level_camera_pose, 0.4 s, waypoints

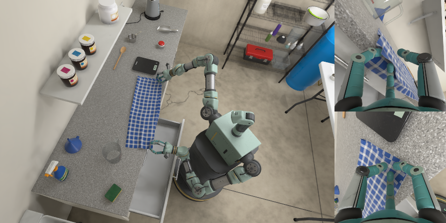R 74 1400 1144, -65 74 17, 72 67 -19, 16, tips 0 -16 147, 14 8 146, -14 8 146. L 39 1415 544, -98 -4 22, 4 -100 -1, 38, tips 0 27 147, 23 -14 147, -23 -14 147. Camera 2348, 9 86 50, 99 -10 0
R518850536435574517572567481016t500500500i500500500m500500500 L510854386402496522504400499038t500500500i500500500m500500500

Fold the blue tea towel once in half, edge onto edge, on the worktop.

Rm500501500 L508854386402496522504400499038
